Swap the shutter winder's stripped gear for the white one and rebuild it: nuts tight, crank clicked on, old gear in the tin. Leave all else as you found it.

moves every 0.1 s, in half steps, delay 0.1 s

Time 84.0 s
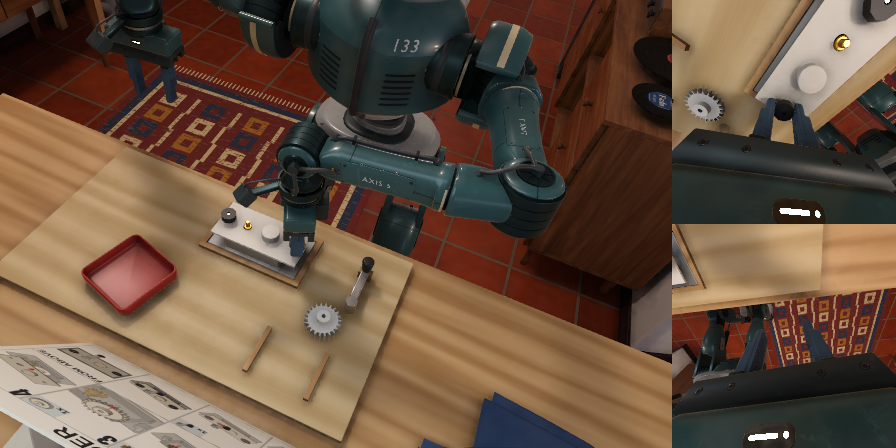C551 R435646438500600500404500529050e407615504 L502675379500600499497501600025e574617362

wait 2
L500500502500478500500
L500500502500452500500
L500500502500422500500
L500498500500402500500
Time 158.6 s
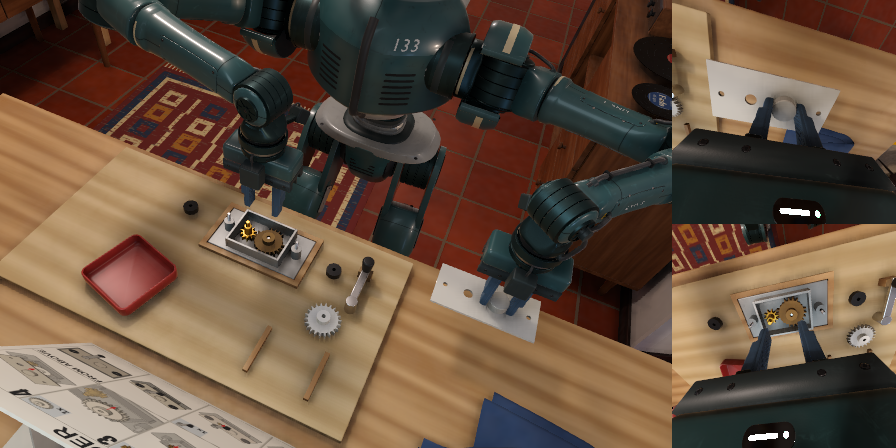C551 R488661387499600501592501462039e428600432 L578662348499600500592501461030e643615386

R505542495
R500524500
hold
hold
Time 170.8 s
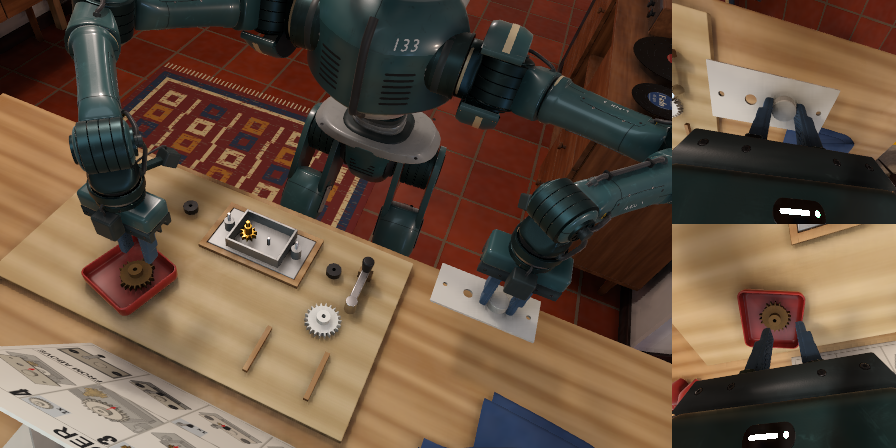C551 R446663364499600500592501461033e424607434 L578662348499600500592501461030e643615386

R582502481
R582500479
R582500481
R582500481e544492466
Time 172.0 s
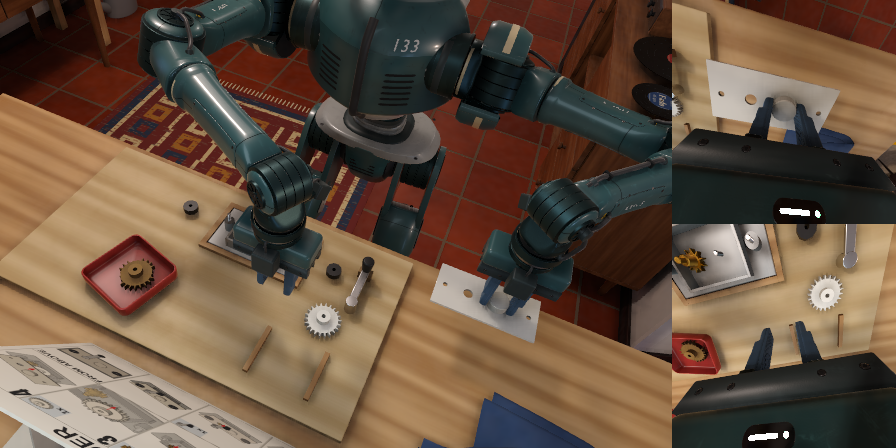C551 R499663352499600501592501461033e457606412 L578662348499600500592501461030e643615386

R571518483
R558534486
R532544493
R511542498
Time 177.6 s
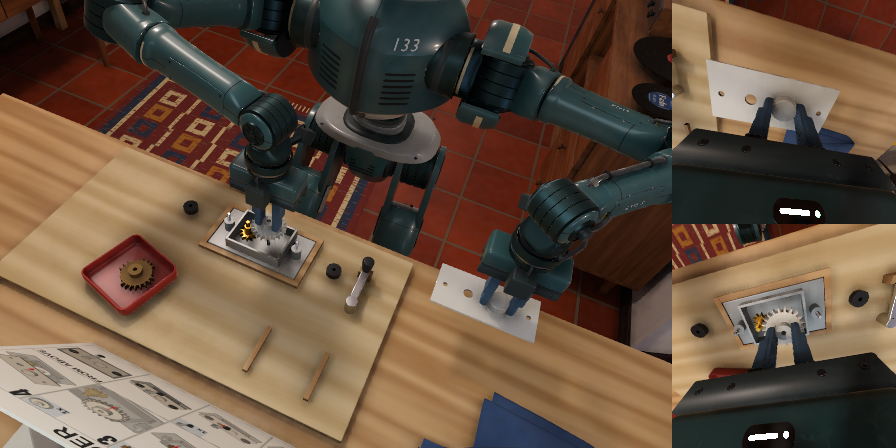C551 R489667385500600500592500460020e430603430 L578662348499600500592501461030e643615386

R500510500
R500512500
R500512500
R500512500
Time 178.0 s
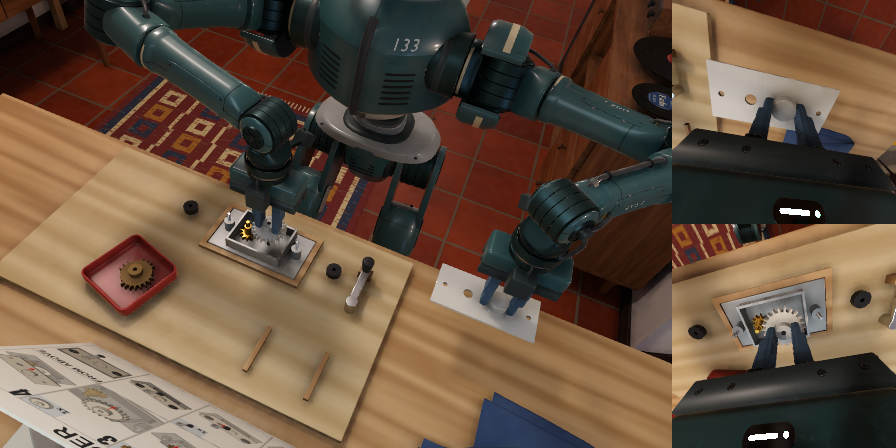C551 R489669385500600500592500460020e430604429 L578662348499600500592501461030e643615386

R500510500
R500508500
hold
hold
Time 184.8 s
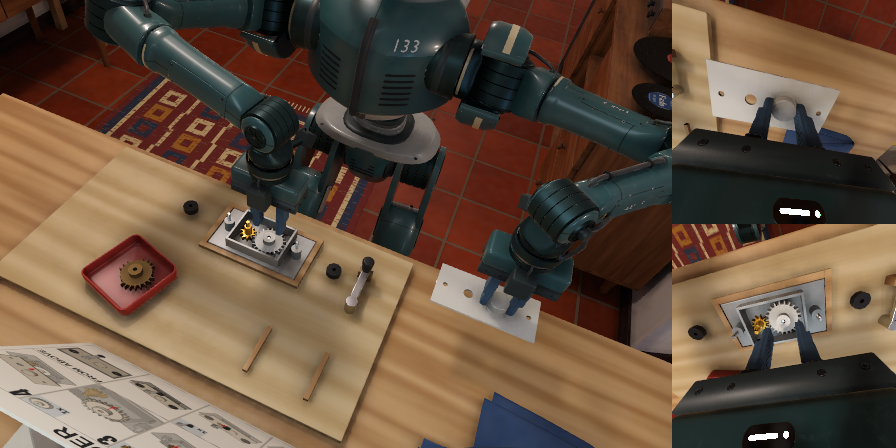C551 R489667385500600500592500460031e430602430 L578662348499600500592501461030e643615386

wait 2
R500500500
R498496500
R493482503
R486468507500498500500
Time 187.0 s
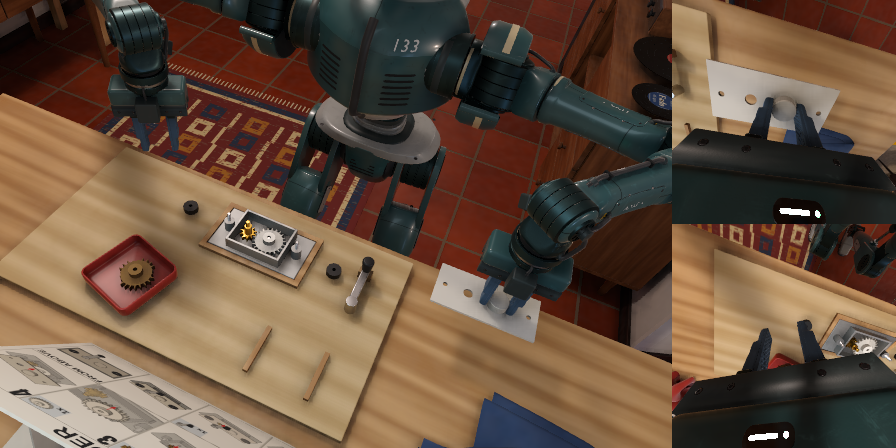C551 R439656416500600500599500516037e405610483 L578662348499600500592501461030e643615386

hold
hold
hold
L484500507
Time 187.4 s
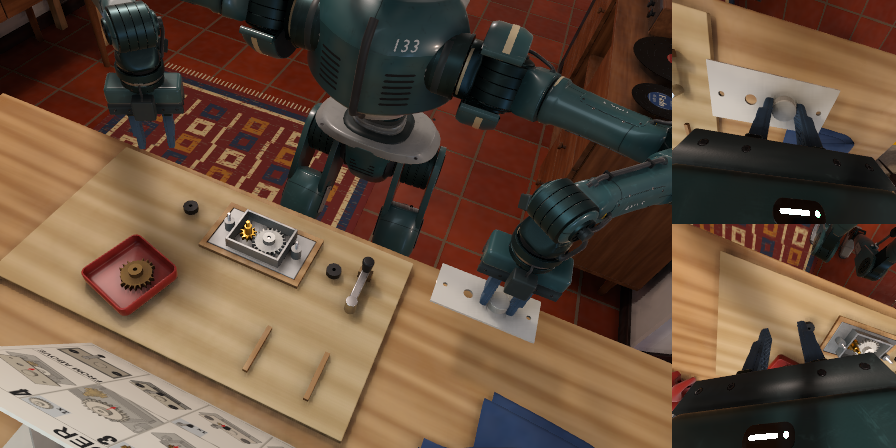C551 R438656416500600500599500516037e405610482 L578662348499600500592501461030e643615386

L464500515e481486484
L444500525e467482472
L430498532e460480467
L425500535e451482463
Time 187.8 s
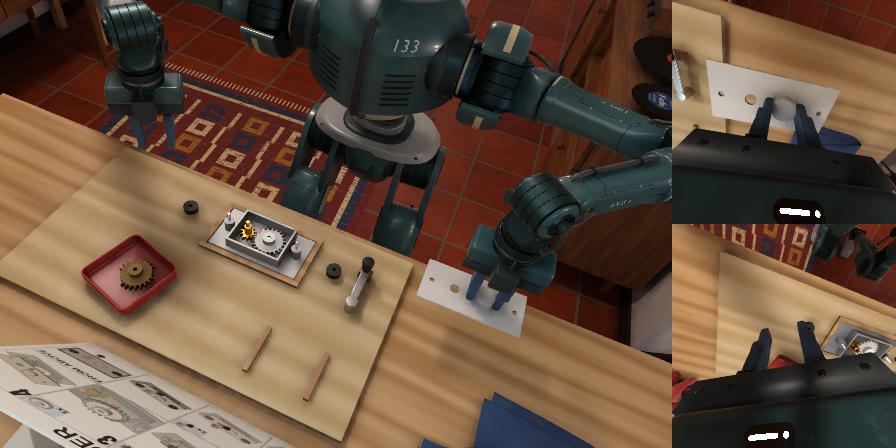C551 R438656416500600500599500515037e405610482 L569662351500600500592500461030e637612381

L423500535e448480464
L421500536e444478465
L421498536
L419498534
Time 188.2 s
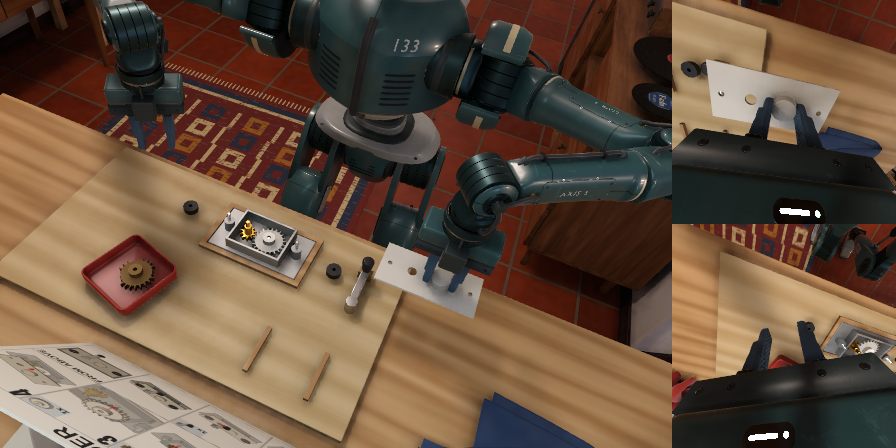C551 R439656416500600500599500515037e405610482 L555662358500600500592500461030e628608375

L418498531
L419500534
L421502534
L423500535e422484481
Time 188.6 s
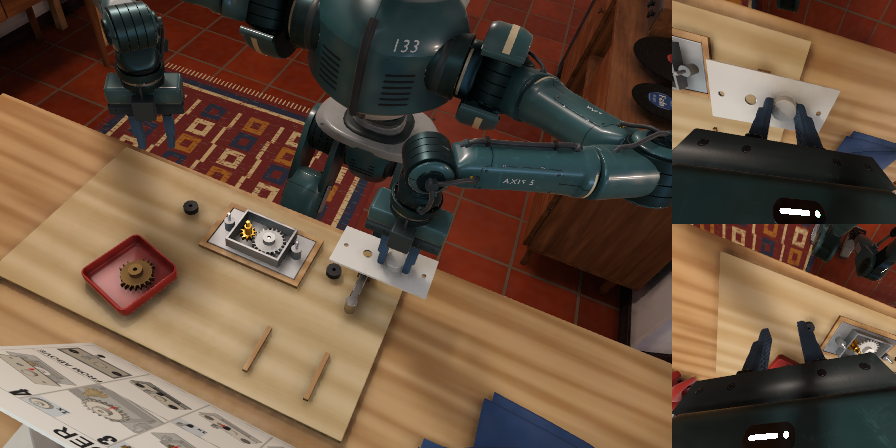C551 R438656416500600500599500515037e405610482 L536662366500600500592500461030e609604366

L423500533e419482487
L422500530
L420500532
L419498534
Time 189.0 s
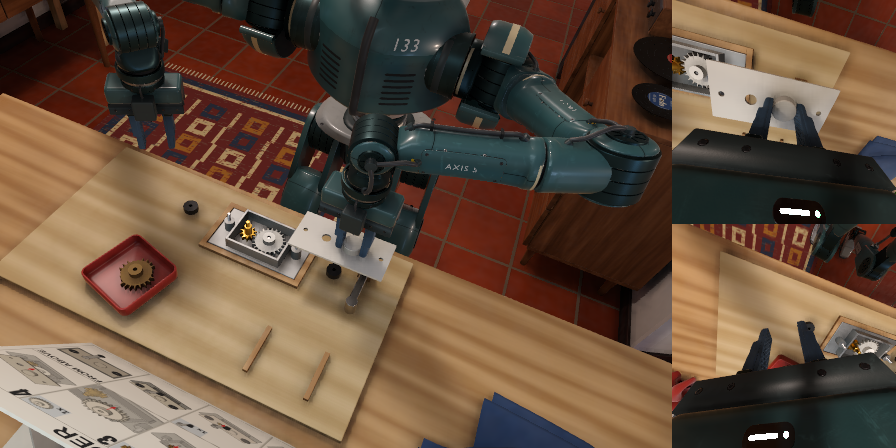C551 R439656416500600500599500515037e405610482 L519662372500600500592500461030e591602364

L421500534
L419498534
L420500532e417496513
L422508530e419498517
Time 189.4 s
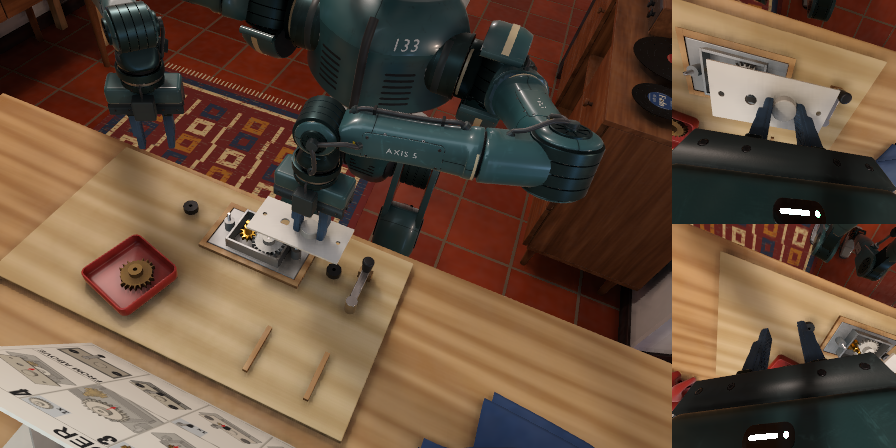C551 R439656416500600500599500515037e405610482 L501662380500600500592500461030e573601365

L431518526e429506517
L457530517e455516509
L484536507e484518501
L500524502
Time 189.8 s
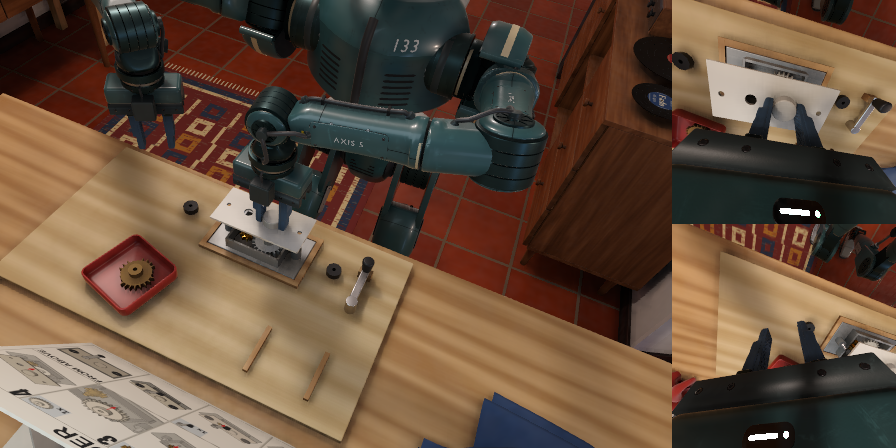C551 R438656416500600500599500515037e405610482 L490666384500600500592500461030e563603367

R500500500
hold
L500500498
hold
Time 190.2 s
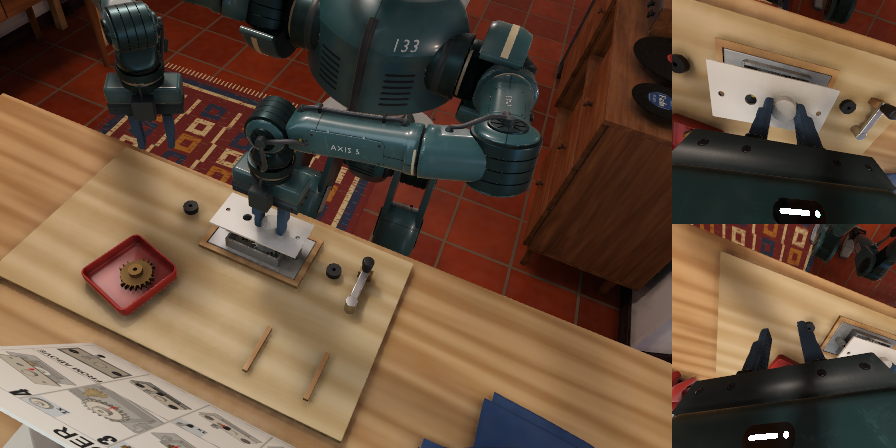C551 R438656416500600500599500515037e405610482 L490669384499600500592501461030e563604367

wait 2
L500502502
hold
L502504500
L502504500
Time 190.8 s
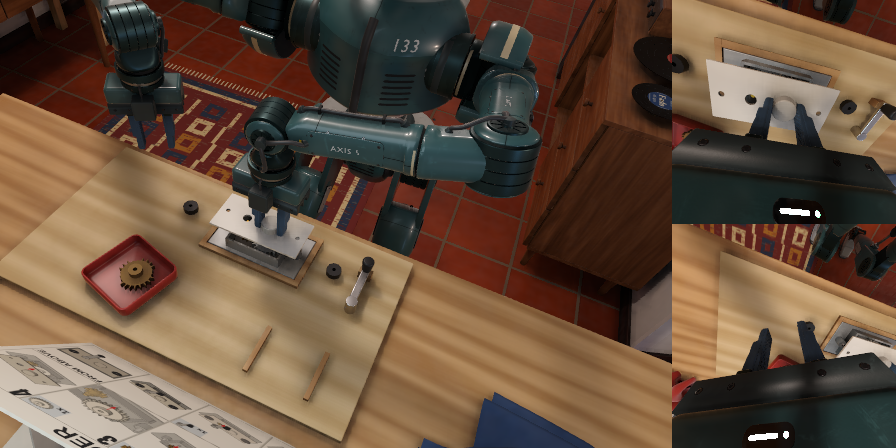C551 R438656416500600500599500515037e405610482 L490670384499600500592501461030e563604367

L502506500
hold
L498502500
hold
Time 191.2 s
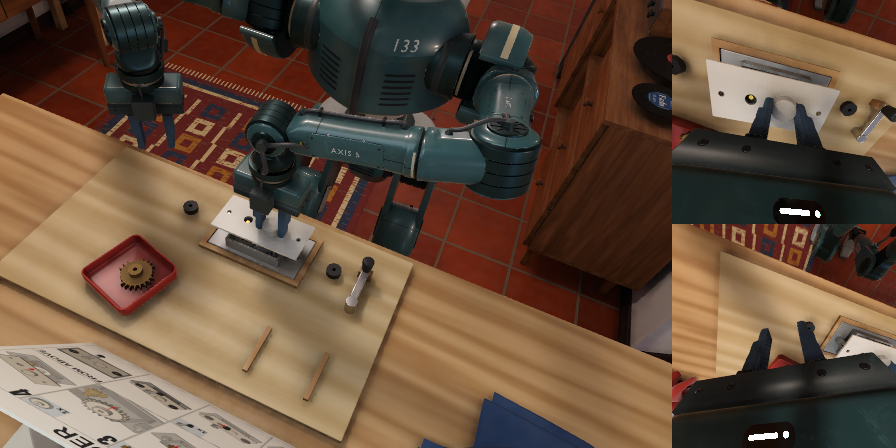C551 R438656416500600500599500515037e405610482 L490671384499600500592501461030e563605367

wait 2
L500500500
L500502500
L500506500
L500506500
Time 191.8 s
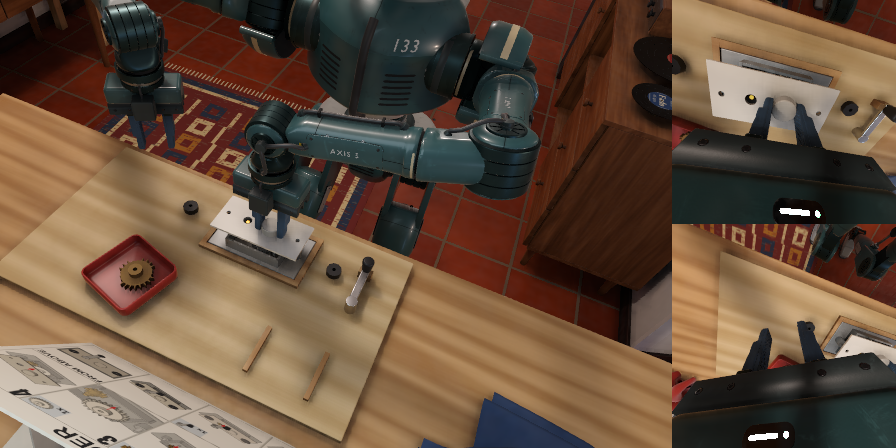C551 R438656416500600500599500515037e405610482 L490671384499600500592501461030e562605367

L500506500
L500506500
hold
L500502500
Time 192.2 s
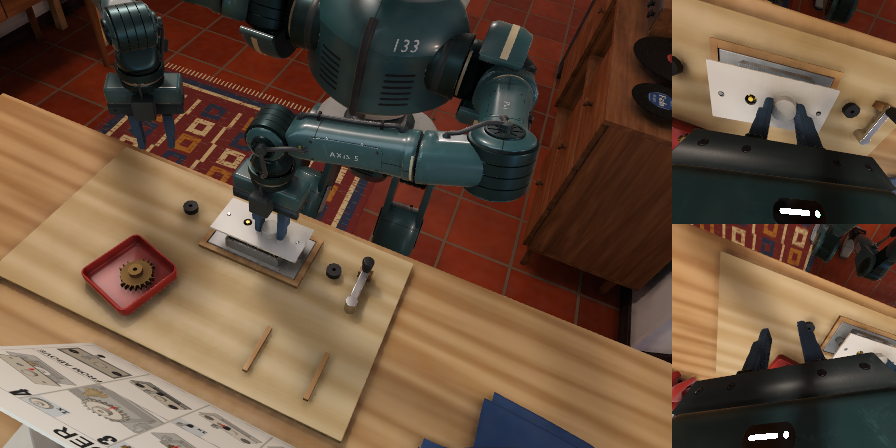C551 R438656416500600500599500515037e405610482 L490672384499600500592501461030e562606367

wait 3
L500502500
hold
L500504500
L500506498
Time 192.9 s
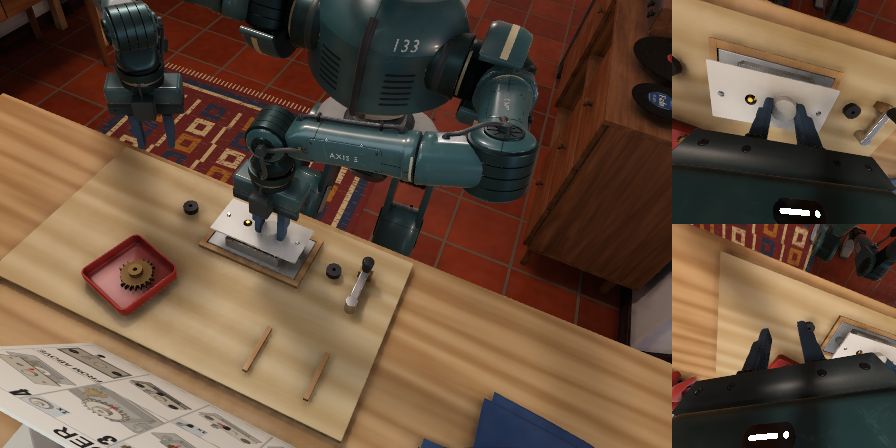C551 R438656416500600500599500515037e405610482 L490673384499600500592501461030e562606366

L500506498
L500506500
L500506500500500500500
L500506500
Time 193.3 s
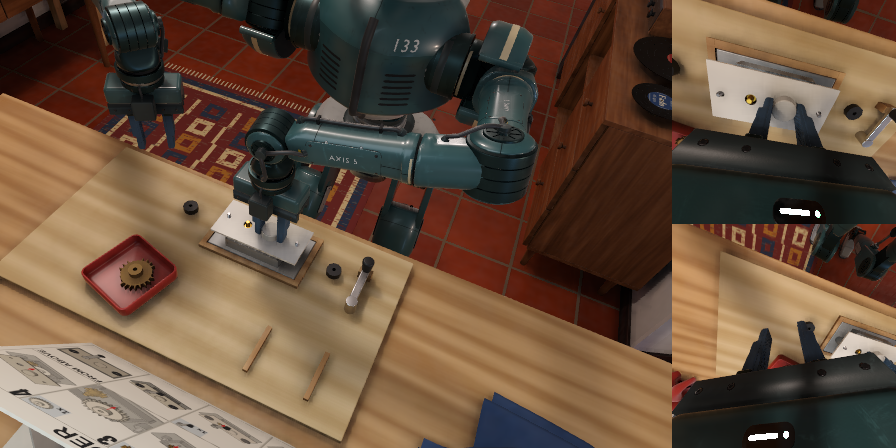C551 R438656416500600500599500515037e405610482 L490674384499600500592501461030e562607366

L500506502
L500506502
L500504500
L500502500
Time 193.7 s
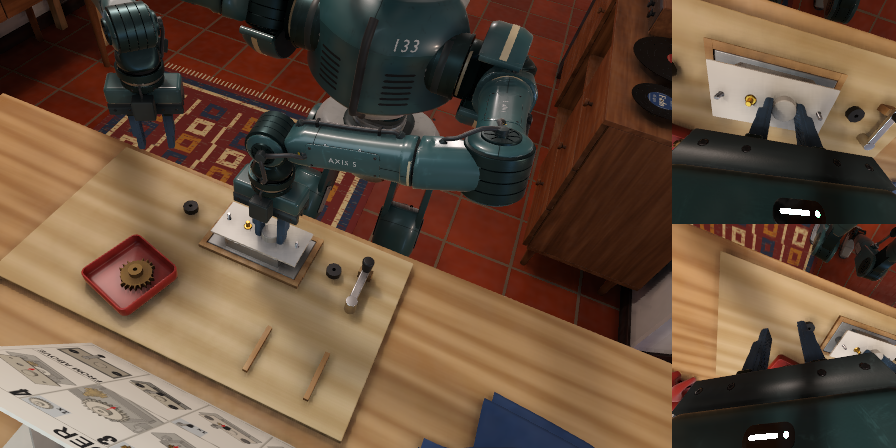C551 R438656416500600500599500515037e405610482 L490676384499600500592501461030e562608366

hold
hold
L500504500500500500514
L500504500500500500510
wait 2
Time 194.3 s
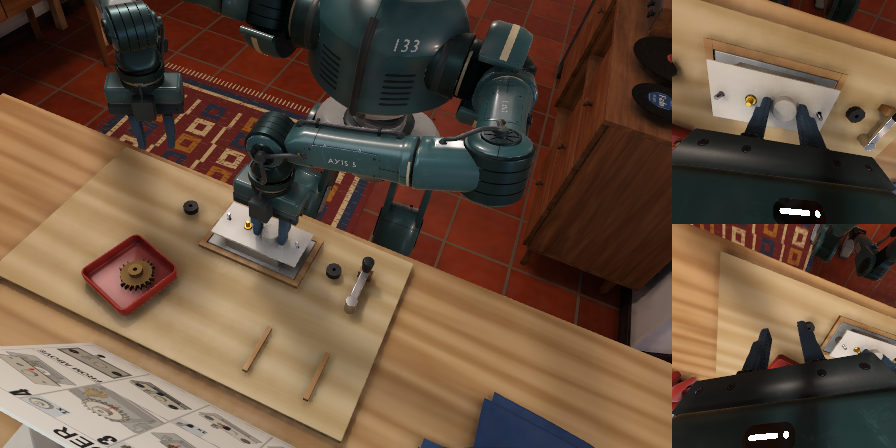C551 R438656416500600500599500515037e405610482 L490676385499600500592501460040e562608366

hold
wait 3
L502490498500494500500
L502474498500484500500
L505460497500474500500
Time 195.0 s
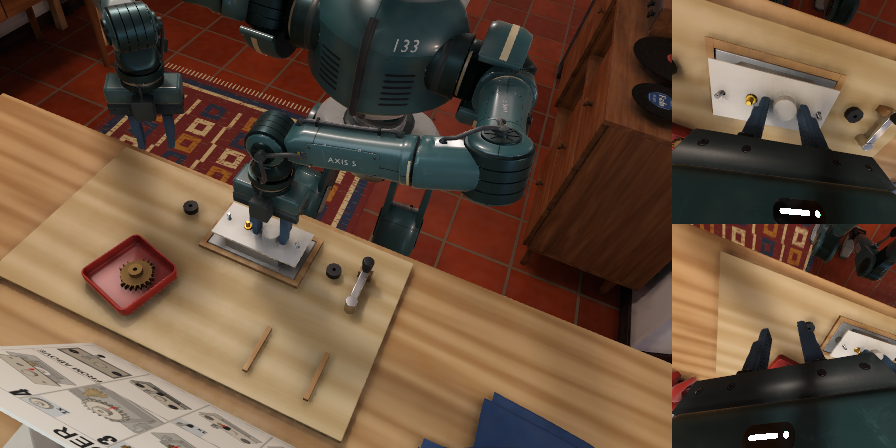C551 R438656416500600500599500515037e405610482 L490673384499600500594501465040e562606366

L511458494500466500500
L521470490500462500500e522470501
L527484487500462500500e527478498
L532494486500462500500
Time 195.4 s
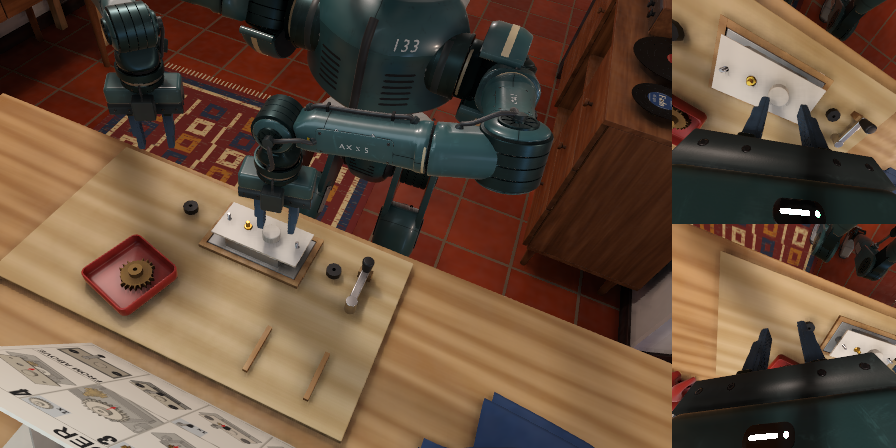C551 R438656416500600500599500515037e405610482 L494667382499600500600501491040e567601366

L532498486500462500500
L534500485500460500500
L534500485500460500500
L534500485500462500500
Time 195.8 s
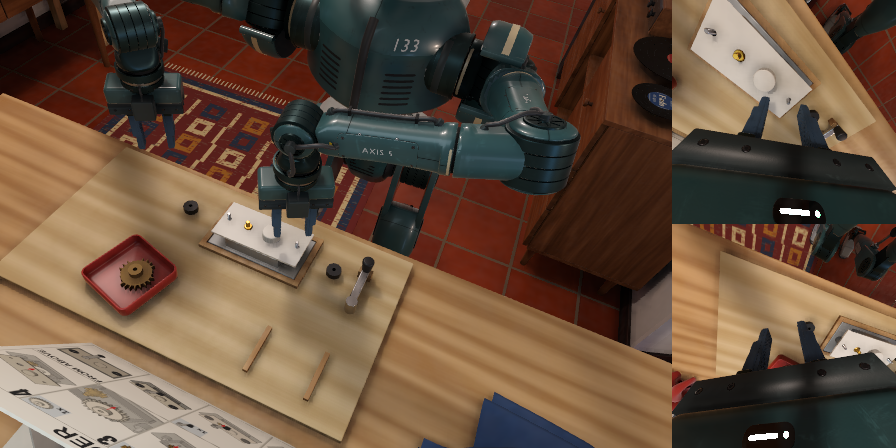C551 R438656416500600500599500515037e405610482 L501667379499600500598501520040e574600365

L534500485500462500500
L534500483500462500500
L534500485500462500500e535490499
L534500485500460498500e533488501
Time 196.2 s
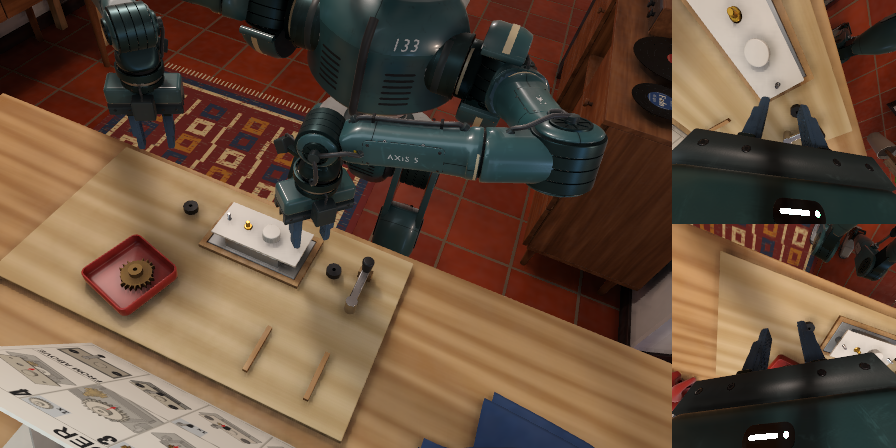C551 R438656416500600500599500515037e405610482 L508667376499600499588501547040e582599365

L532500486500462498500e533492501
L532504484500462500500e533496501
L532506486500462500500
L525522489500464500500
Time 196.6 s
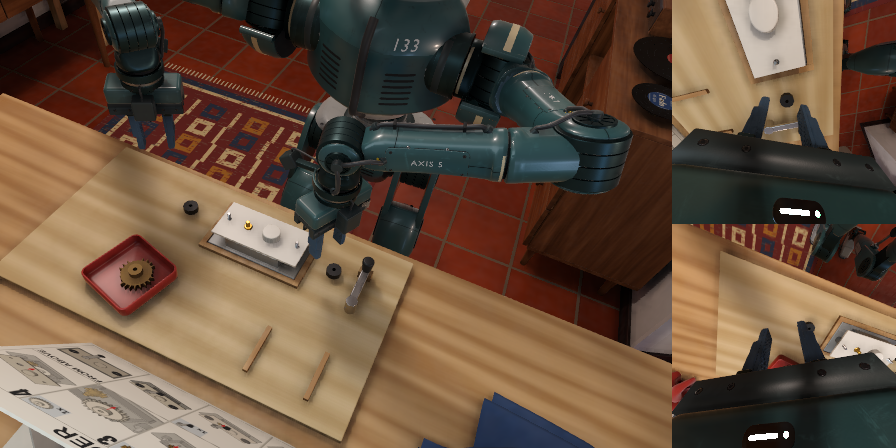C551 R438656416500600500599500515037e405610482 L515667373499600499571501570040e589598365

L518538494500468500500
L507542497500474500500
L502534500500484500500
L500520502500494500500
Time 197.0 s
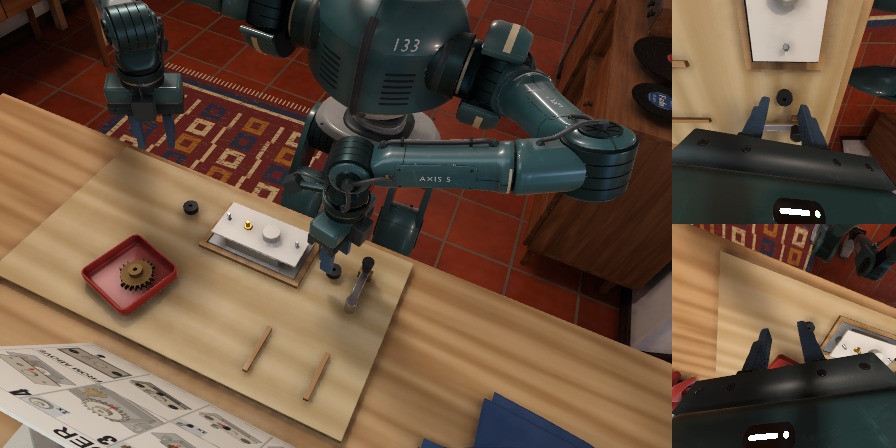C551 R438656416500600500599500515037e405610482 L518675372499600499557501582040e590601364

hold
hold
hold
L500506498
L500512498500500500497
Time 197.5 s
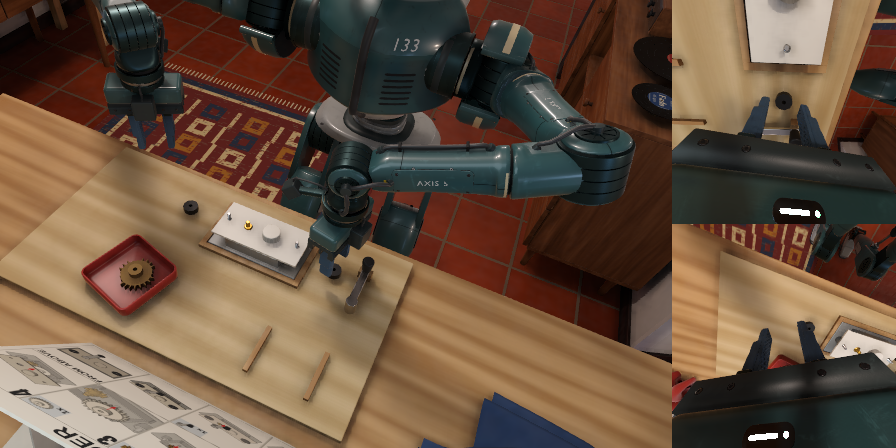C551 R438656416500600500599500515037e405610482 L518676372500600499557501582040e590602364

L502518498
L502520500
L502524500
L500522500
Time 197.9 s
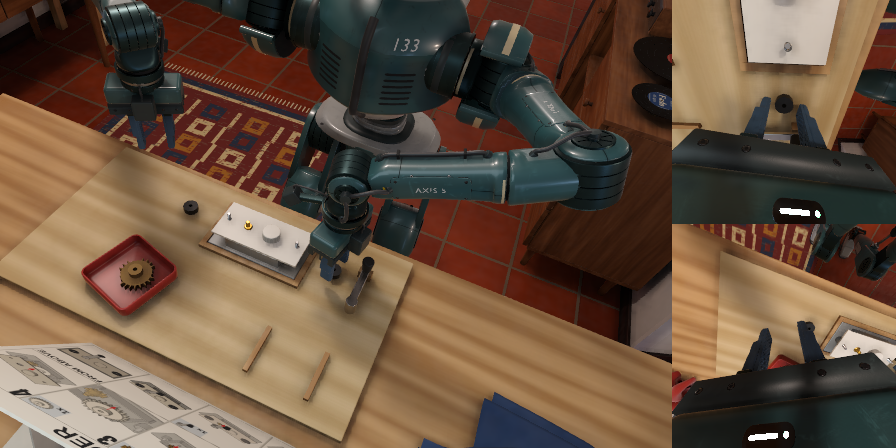C551 R438656416500600500599500515037e405610482 L518681372500600499556501583037e589604363

L500518498
L500514498
hold
L500502500
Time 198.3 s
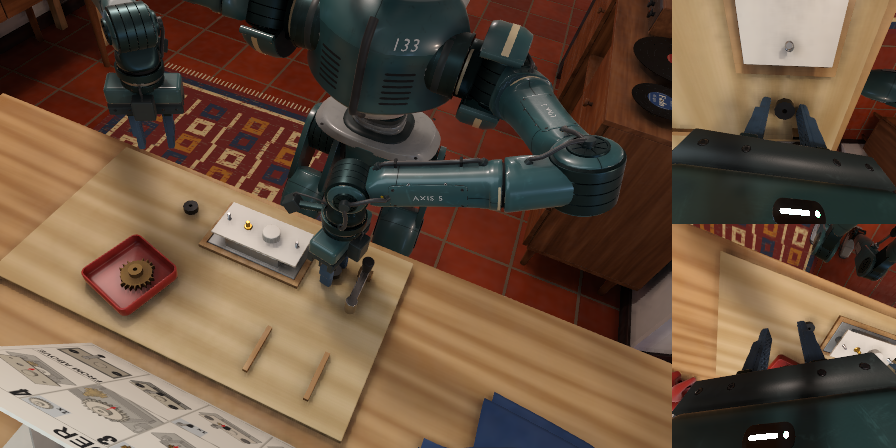C551 R438656416500600500599500515037e405610482 L518684372500600499556501583037e589605363

hold
hold
L500500500500500500463
hold
hold
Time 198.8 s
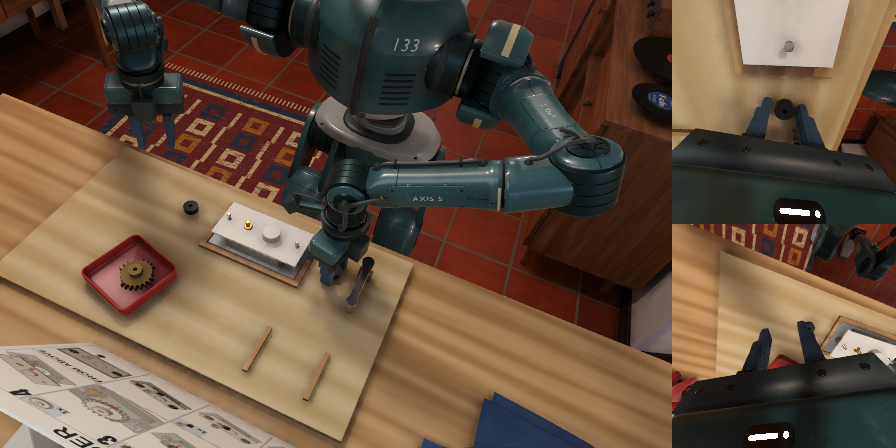C551 R438656416500600500599500515037e405610482 L518684372500600499556501583026e589605363

hold
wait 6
L500490500
L500476500e503482505
L500460502
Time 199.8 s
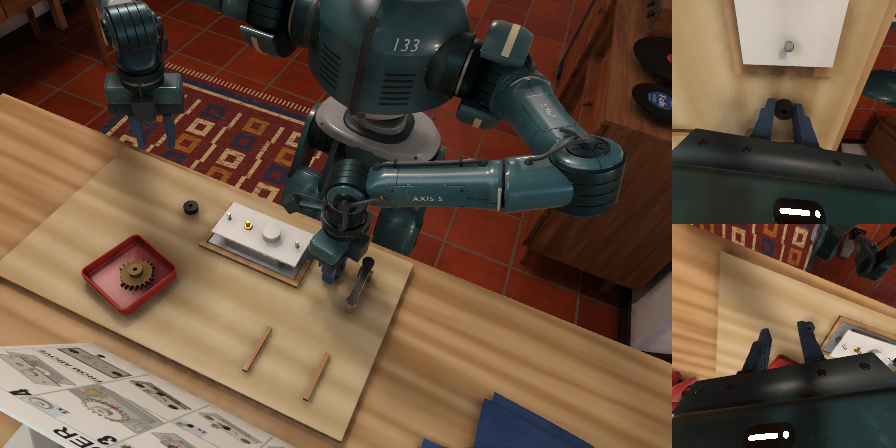C551 R438656416500600500599500515037e405610482 L518682372499600499556501583025e589604363

L500452502
L500446500
L496448501
L482462508
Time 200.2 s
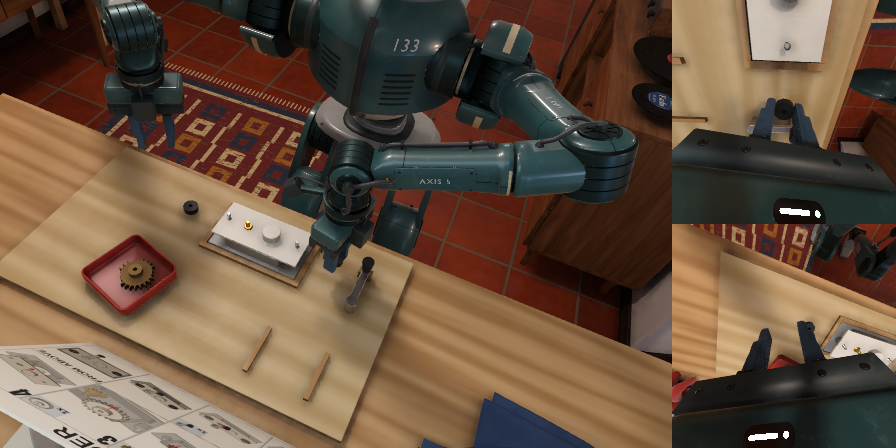C551 R438656416500600500599500515037e405610482 L518672372499600499556501583025e591599365

L466478517
L455492521
L450498522e448492505
L453502521
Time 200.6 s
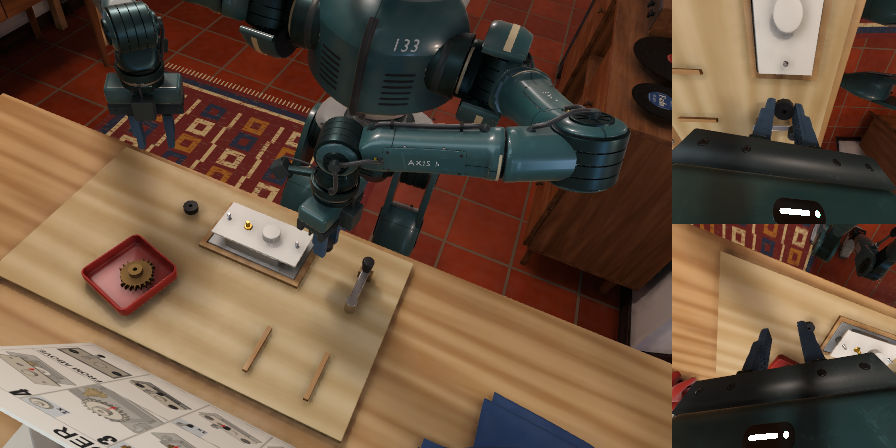C551 R438656416500600500599500515037e405610482 L511668376500600500556500583025e582597365

L455502521
L466510515
L480514508
L491510502
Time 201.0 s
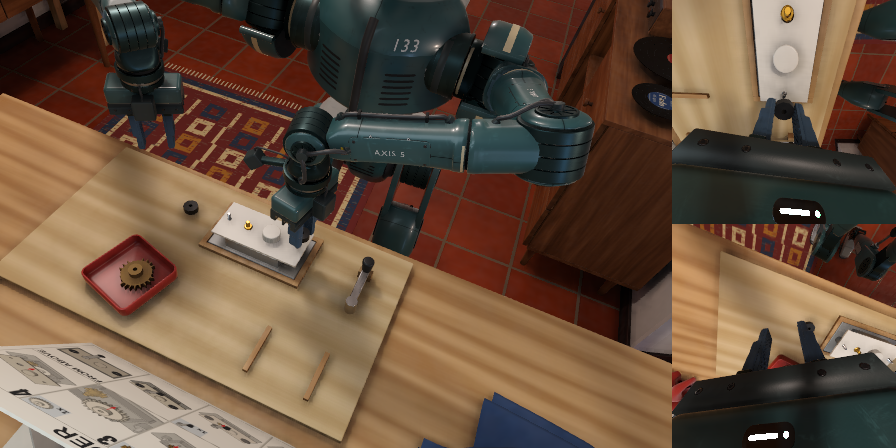C551 R438656416500600500599500515037e405610482 L502669379500600499557500583025e574598366

L498504500
hold
hold
L500502500
L500504500
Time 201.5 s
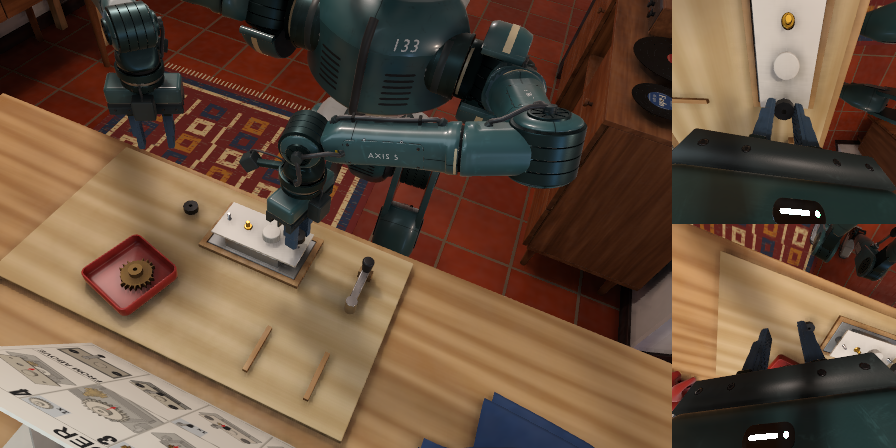C551 R438656416500600500599500515037e405610482 L502670379500600499556501583025e574598366

L500508500
L500508498
L500506500
L502504500
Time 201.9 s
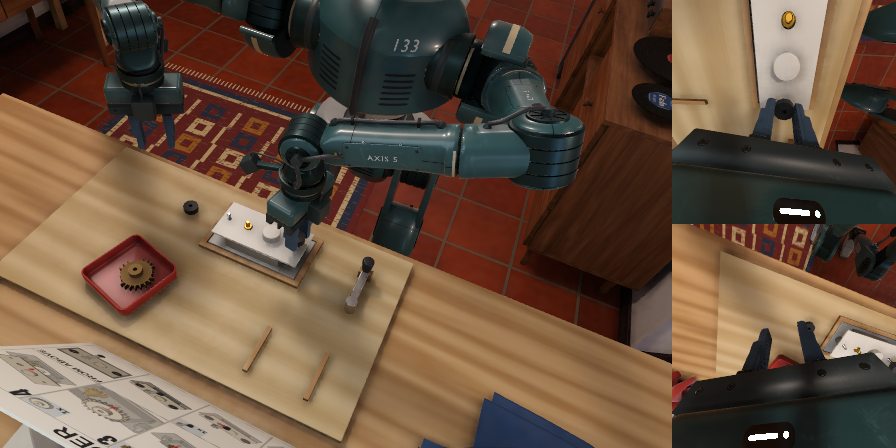C551 R438656416500600500599500515037e405610482 L502671379500600499556501583025e573599366

hold
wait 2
L498500500
L498502500
L500504500
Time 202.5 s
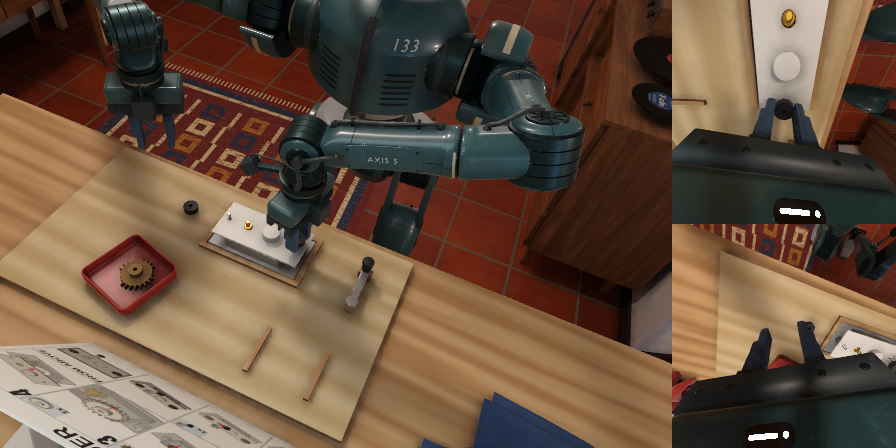C551 R438656416500600500599500515037e405610482 L502672379500600499556501583025e573599366

L500504500
L500506500
hold
L500502500
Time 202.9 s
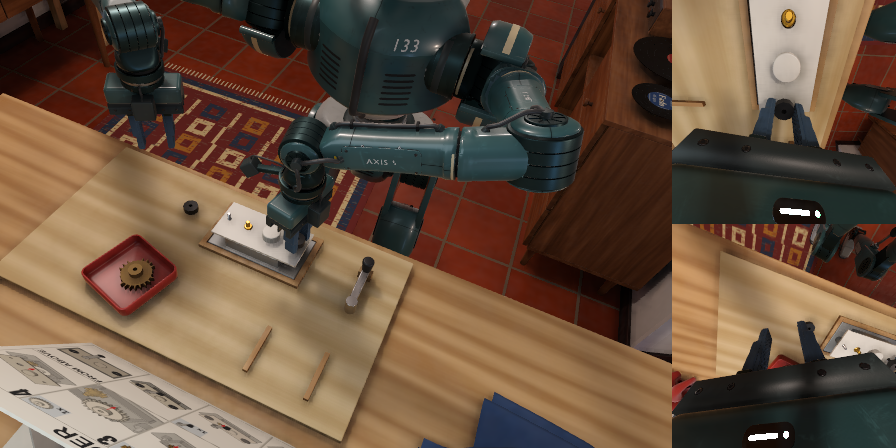C551 R438656416500600500599500515037e405610482 L502673379500600500556501583025e573600365

L500502500
hold
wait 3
L500502500
L500504500
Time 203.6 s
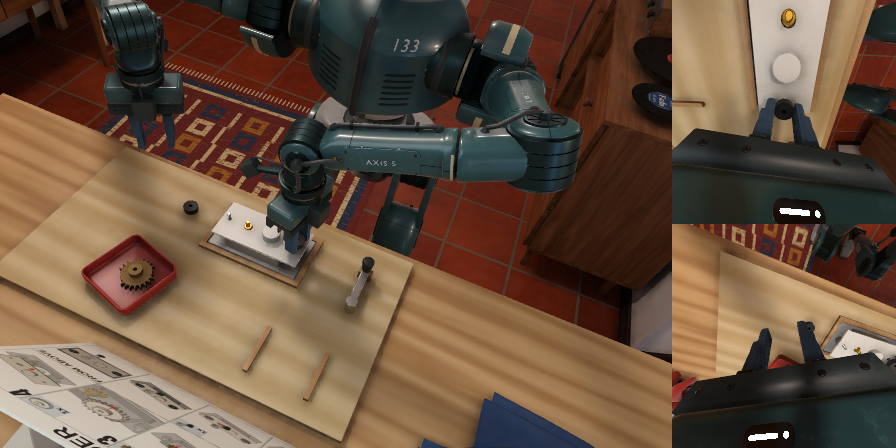C551 R438656416500600500599500515037e405610482 L502673379500600499556501583025e573600365

L502504500
L502504500
L500504500
L500504500
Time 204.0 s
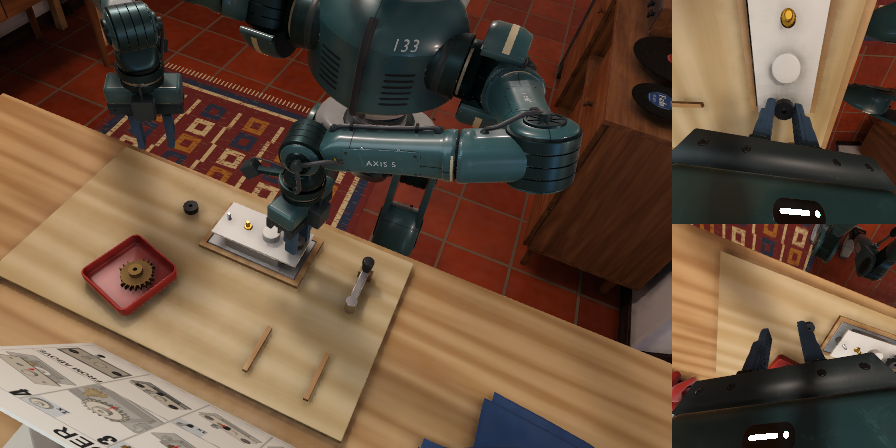C551 R438656416500600500599500515037e405610482 L502674379499600499556501583025e573600365

L500504500
hold
hold
L500504500500520500500
L500504500500542500500
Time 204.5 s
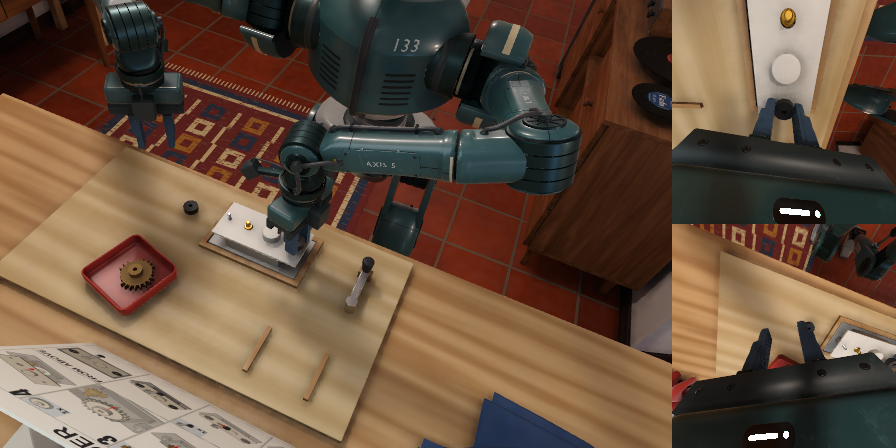C551 R438656416500600500599500515037e405610482 L502674379499600499561501580025e573601365

L500504500500566500500e500506498
L500504500500586500500
L500504500500596500500
L500504500500598500500
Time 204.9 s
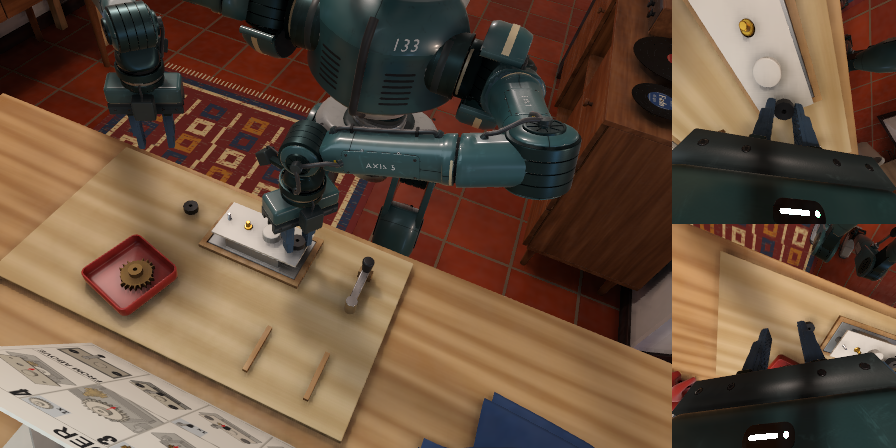C551 R438656416500600500599500515037e405610482 L502674379499600500594501534025e574603364

L500504500500598500500e501514496
L500504500500596500500
L500502500500596500500
L500502500500598500500e503512497
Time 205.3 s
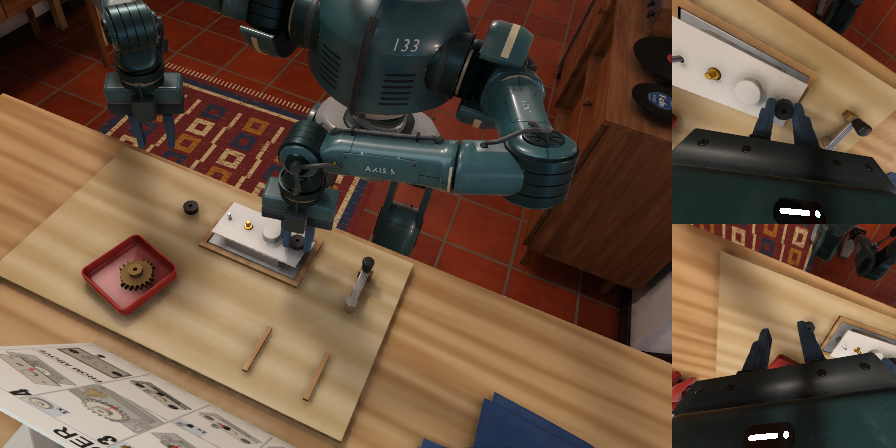C551 R438656416500600500599500515037e405610482 L501674379499600500594501465025e574606364

L500502500500598500500
L502502498500598500500
L502502498500596500500e500512498
L502502498500596500500
